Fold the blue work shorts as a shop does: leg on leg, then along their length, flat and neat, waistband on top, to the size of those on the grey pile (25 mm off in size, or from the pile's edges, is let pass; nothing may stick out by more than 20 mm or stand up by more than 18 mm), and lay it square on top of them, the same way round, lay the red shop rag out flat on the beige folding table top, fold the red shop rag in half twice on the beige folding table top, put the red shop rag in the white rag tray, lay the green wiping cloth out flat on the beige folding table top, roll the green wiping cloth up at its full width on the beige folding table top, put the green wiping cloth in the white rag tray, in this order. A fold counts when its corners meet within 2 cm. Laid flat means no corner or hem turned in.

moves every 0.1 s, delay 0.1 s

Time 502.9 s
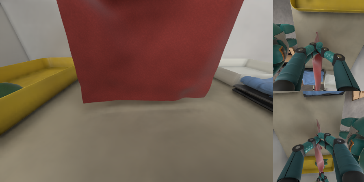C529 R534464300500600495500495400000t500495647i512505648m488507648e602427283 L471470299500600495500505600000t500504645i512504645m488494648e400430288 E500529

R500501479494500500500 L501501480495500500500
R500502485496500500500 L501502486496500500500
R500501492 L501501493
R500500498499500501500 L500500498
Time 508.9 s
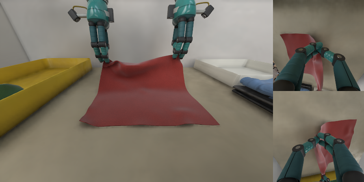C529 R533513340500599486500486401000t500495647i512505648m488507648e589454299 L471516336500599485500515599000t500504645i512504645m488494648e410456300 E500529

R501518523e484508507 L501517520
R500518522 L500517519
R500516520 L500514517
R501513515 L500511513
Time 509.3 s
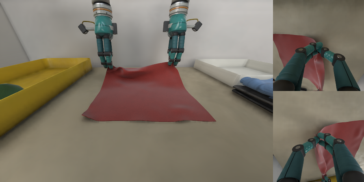C529 R534521350500599486500486401000t500495647i512505648m488507648e582458302 L471523345500599485500515599000t500504645i512504645m488494648e416460303 E500529

R501508511 L500508509
R500504506 L500504505
hold
L500500500
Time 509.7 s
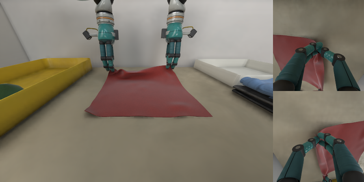C529 R534526355500599486500486401000t500495647i512505648m488507648e578461304 L471527349500599486500514599000t500504645i512504645m488494648e419463303 E500529

hold
hold
R500506505499500500500 L499504504498500500500
R500512509498500500500 L498507508496500501500
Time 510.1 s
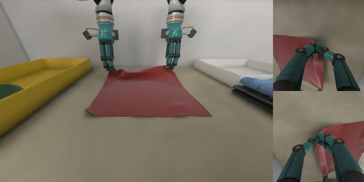C529 R534526356500599486500486401000t500495647i512505648m488507648e578461304 L471527350500599486500514599000t500504645i512504645m488494648e419463303 E500529

R501515509498500500500 L498509510495500501500
R501513508498500500500 L498507509496500500500
R500508505 L499504505498500500500
hold
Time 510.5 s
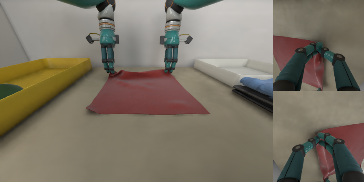C529 R534532359500598482500482402000t500495647i512505648m488507648e572465305 L470530353500598479500521598000t500504645i512504645m488494648e426466305 E500529

hold
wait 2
Rt500518490i500486493m500486493 Lt500481488i500511493m500519490
Rt500507494i500496496m500496496 Lt500492494i500500498m500508494
Rt500488499i500513499m500512499 Lt500512499i500485500m500489498
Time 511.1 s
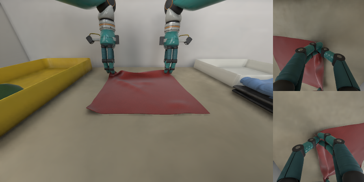C529 R534532360500598483500483402000t500495647i512505648m488507648e571466305 L470531353500598479500521598000t500504645i512504645m488494648e427466305 E500529

Rt500477499i500520499m500521499 Lt500521501i500473502m500480499
Rt500474500i500524500m500523500 Lt500523502i500476502m500476500
Rt500483500i500516500m500515500 Lt500520501i500478502
Lt500510500m500491500
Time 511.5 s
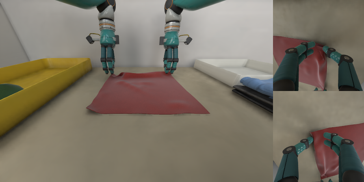C529 R534532360500598483500483402035t500473646i512525647m488526646e571466305 L470530353500598479500521598028t500523646i512480646m488475647e427466305 E500529

Rt500499500 Lm500498500
hold
hold
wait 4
R500494501501500500500 L500495501501500500500
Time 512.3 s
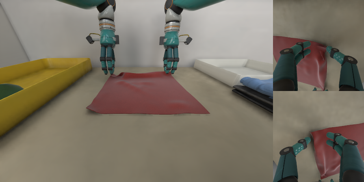C529 R534532360500598483500483402043t500470645i512529646m488529646e571466305 L470530353500598479500521598042t500530645i512471647m488471647e427466305 E500529

R501488502502500500500 L500489502503500500500
R501483502504500501500 L500484502505500500500
R500481500505500501500 L500482501506500500500
R498479496505500500500e515483497 L500481498507500500500
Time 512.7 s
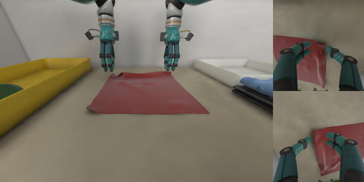C529 R534527360499599486500486401043t500470645i512529646m488529646e573463305 L470526354500599483500517599042t500530645i512471647m488471647e424463305 E500529

R495479492506500500500 L499481496507500500500e481484495
R492481488506500500500 L498483493507500500500
R490483486505500500500 L499484493506500500500
R490490486504500500500 L499491493504500499500
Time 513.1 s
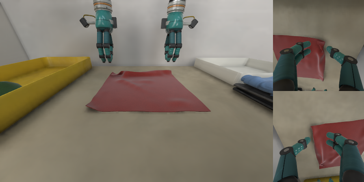C529 R532515360499600495500495400043t500470645i512529646m488529646e580453305 L469515355499600494500506600042t500530645i512471647m488471647e416454306 E500529

R491494488503500500500 L499495494503499500500
R495496493 L500498496502500500500
hold
hold
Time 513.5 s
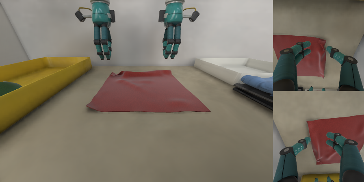C529 R528512355500600500500500400043t500470645i512529646m488529646e583451304 L469512353500600500500500600042t500530645i512471647m488471647e412452304 E500529

R500501500
hold
hold
R493500494t500504500i500496500m500496500 L501500502501500500500t500504500i500495500m500496500
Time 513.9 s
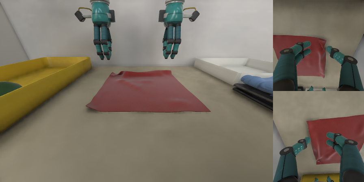C529 R528512355500600500500500400043t500470645i512529646m488529646e583451304 L469512353500600500500500600042t500530645i512471647m488471647e412452304 E500529

R485500488t500511500i500489500m500489500 L503501505502500500500t500509500i500491500m500491500
R479500482t500504500i500497500m500498500 L504501507504500500500
R475501478t500502500i500498500m500498500 L504502508505500500500
R471502476t500504500i500495500m500495500e490497502 L504503508505500500500
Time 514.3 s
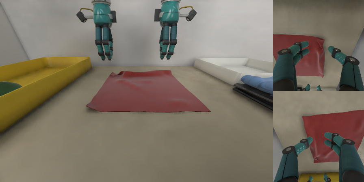C529 R522512350500600500500500400029t500477646i512523647m488523646e581451304 L470513355500600503500497600055t500537645i512465647m488464647e413452305 E500529

R470503476i500495500m500495500 L504505509505499500500
R470505477i500495500 L504506508506500500500
R472507478t500504499m500498499 L504508506506500500500
R473506480t500509497i500493498m500493498 L504506507506500500500
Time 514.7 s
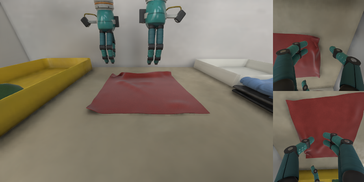C529 R510516337500600500500500400022t500480646i512519647m488520646e577453303 L473518356500599511500489599060t500539645i512463647m488462647e415456302 E500529

R473507481t500502500i500498500m500499500 L503508506506500500500
R474508483t500505498i500495498m500496499e481501504 L503510505506500500500
R475509484t500495502i500502501m500502501 L502510505505500500500
R476512485t500496501 L501511504504500500500
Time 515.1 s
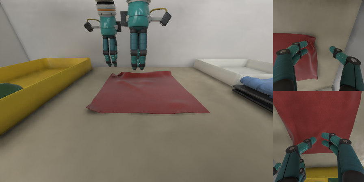C529 R498519329500600500500500400014t500485644i512516646m488517646e569454305 L474521359500598520499480598060t500539645i512463647m488462647e415457302 E500529

R478515487 L501511503503500500500
R481523488 L501515502
R484526489i500501500 L501516502
R488523492 L500514502
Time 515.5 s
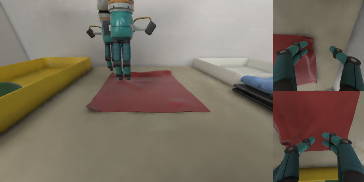C529 R488524325500600500500500400019t500481645i512517646m488518646e560456309 L474524363500597524500476597060t500539645i512463647m488462647e414458305 E500529

R491517496 L499510501
R495509498 L499505500
R499503499 L500502500
hold
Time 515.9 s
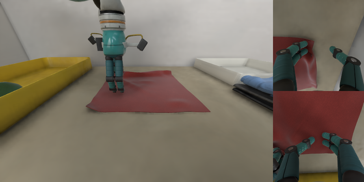C529 R483532323500600500500500400019t500481645i512518646m488518646e556461309 L474529364500597524500476597060t500539645i512463647m488462647e414461305 E500529

hold
hold
R500501500
R500502500
R500503500
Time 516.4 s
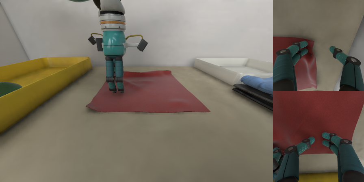C529 R484532323500600500500500400019t500481645i512518646m488518646e556461309 L474529364500597524500476597060t500539645i512463647m488462647e414461306 E500529

R500504500
R500504500
R500504500
hold
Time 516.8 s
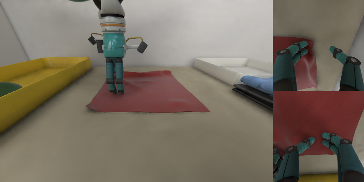C529 R484533323499600500500500400019t500481645i512517646m488517646e556462309 L474529364500597524500476597060t500539645i512463647m488462647e414461306 E500529

Ri500501501m500501501
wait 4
L500501501
Rm500501502 L500502501
Rt500499501i500502502
Rm500502502
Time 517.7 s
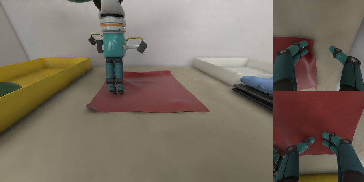C529 R484533323499600499500499400019t500481645i512517646m488517646e556462309 L474529364500597524500476597060t500539645i512463647m488462647e414461306 E500529

L500501501
Rt500501500m500502501 L500502501
hold
Ri500503501
Rm500503501
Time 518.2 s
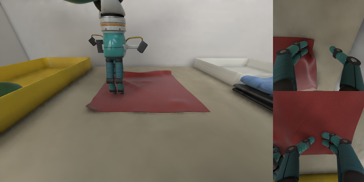C529 R484533323499600499500499400019t500481646i512518647m488518647e556462309 L474530364500597524500476597060t500539645i512463647m488462647e415461306 E500529

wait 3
L500501501
hold
L500502500
hold
Rm500503500 L499502501
hold
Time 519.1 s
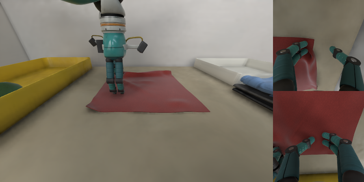C529 R484533323499600499500499400019t500481646i512518647m488518647e556462309 L474530364500597524500476597060t500539645i512463647m488462647e415462306 E500529

R500504500 Li500499500
Ri500503501 L500502500
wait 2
Rm500501501 L500501501
Rt500499500 L500501503i500498500
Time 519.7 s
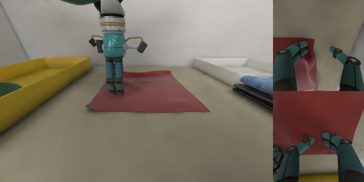C529 R484533323500600500500500400020t500481646i512518647m488519646e556462309 L474530364500597524500476597060t500539645i512463646m488462647e415462306 E500529

Rt500499499m500500501 L500501504
L499501506
L499501508
L499500509
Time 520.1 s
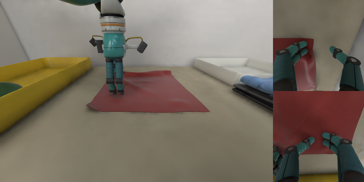C529 R483533323499600500500500400020t500481645i512518647m488518647e556462309 L474530366500597524500476597061t500539645i512461646m488461647e415462306 E500529

Rt500500501 L499500510
Rm500501501 L500500510
L500499509m500502500
L499499510i500501501
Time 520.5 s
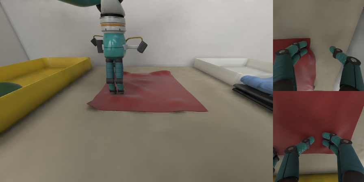C529 R484533323499600500500500400020t500480646i512518647m488517647e556462309 L473530370500597524500476597061t500539645i512461646m488460647e418463307 E500529

L499500510
L500501509
L500501509i500501500
L499501509
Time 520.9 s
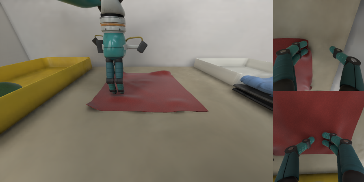C529 R483533323499600500500500400020t500481646i512518647m488517647e556462309 L473530374500597524500476597060t500539645i512462647m488462647e420463307 E500529

Rt500501500m500502501 L499502509
Rt500501500 L499502510
Rt500501499 L499501510
L499501509
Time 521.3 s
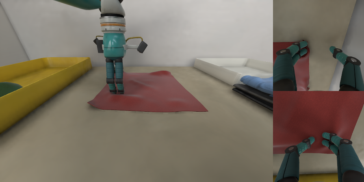C529 R484533323499600500500500400019t500481646i512518647m488517647e556462309 L473530378500597524500476597061t500539645i512462647m488460647e424464308 E500529

Rm500503501 L499501508
Rm500504501 L499500507m500505499
L500500506i500499499m500506499
Rt500499501 Li500499500
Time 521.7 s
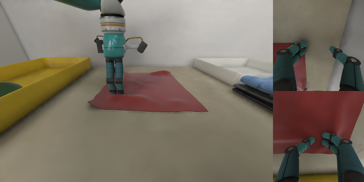C529 R483533323499600500500500400019t500482645i512518647m488517647e556462309 L472530381500597524500476597060t500539645i512463647m488461646e426465308 E500529

Rm500504501 Lm500501500
Lm500499501
Ri500502501
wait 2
R501495499t500491500i500511501m500512501 L500492501t500492500i500508500m500509500
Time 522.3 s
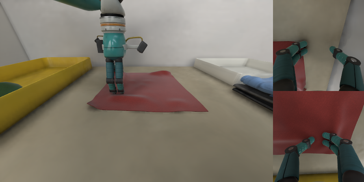C529 R483533323499600500500500400020t500481646i512518647m488518647e556462309 L473530381500597524500476597060t500539645i512462647m488462647e427465308 E500529

R502487499t500480499i500522500m500523500 L500483501t500488500i500512500m500512500
R503482501t500480499i500522499m500521499 L500480499499500500500t500488500i500512500m500512500
R507483501t500487499i500512499m500512499 L500483496498500500500t500488500i500513500m500513500
R520485502t500495500m500503499 L499486491497500500500t500497500i500502500m500501500
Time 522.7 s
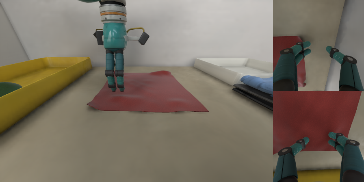C529 R485527323499600500500500400058t500463645i512538647m488538647e557459309 L473523381500597523500477597039t500528645i512472647m488473647e427462308 E500529

R534487504i500499500m500499500e532488496 L499488484497500500500t500493498i500506498m500506498
R543490506 L500489479497500500500t500497500i500504500m500504500
R547492507 L500491475496500500500t500496500i500505500m500505500
R546496506 L500496472495500500500t500497501i500504501m500504501
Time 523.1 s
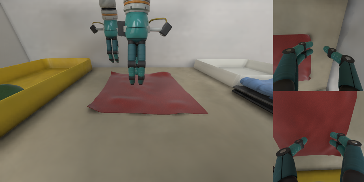C529 R501525322499600500500500400061t500460645i512539647m488538646e571457305 L473521370500598519499481598026t500522645i512479646m488479646e423460304 E500529

R541496507 L501495472496500500500t500494499i500504499m500504499
R533498509502499499500 L502499471496500500500t500486495i500511496m500511496
R525499514503499500500e519495493 L505501469495500500500t500500501i500501500m500501500e490496497
R521499520504500500500 L510502466495500500500t500504502m500498501
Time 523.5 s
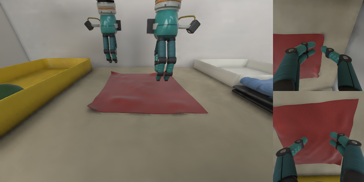C529 R518523326499600502501502400061t500460645i512538647m488538647e587456300 L474519357500599513499487599010t500513643i512486645m488486645e416459303 E500529

R520499524504501499500 L514502463495500500500t500507503
R519499528504500500500 L519502462495500500500
R517501529505500500500 L524504463495500500500
R513501529505500500500 L527504466494500500500
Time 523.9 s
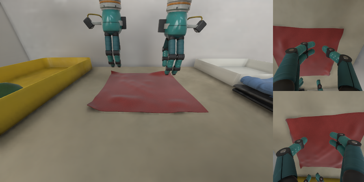C529 R526521340499600508500508400061t500460645i512538647m488538647e591453300 L480518344500600507500493600019t500519646i512483647m488482646e414456305 E500529

R509501528505500500500 L527504471495500500500e516501505
R504501525505500500500e495500502 L528505478497500499500
R501501522505500500500 L529505483498500500500
R499501520505500500500 L531506486499500500500
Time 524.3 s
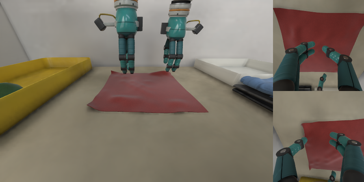C529 R530522349499599515501515401061t500460645i512538647m488538647e591456298 L493521329500600501499499600019t500519646i512483647m488482647e421458304 E500529

R500506518504500500500 L534510487
R499503517505500500500 L536508490
R499503515504500500500 L535507492
R498503511503500500500 L528506495
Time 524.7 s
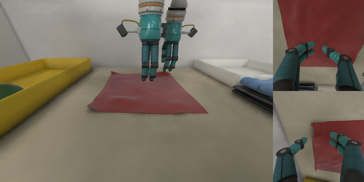C529 R529525357499598521501521402061t500460645i512538647m488538647e589458300 L509526324500600500499500600019t500519646i512483647m488482647e434461306 E500529

R498503507503500500500 L521504498
R499502503 L511502500
L503500500
hold
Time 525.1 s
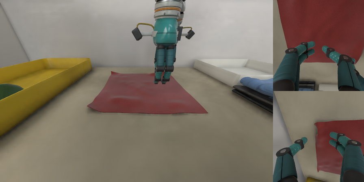C529 R529526360499597524501524403061t500460645i512538647m488538647e587459300 L516527323500600500499500600019t500519646i512483647m488482647e443463306 E500529

hold
hold
R500499502 L493499504
R499499503 L485497508
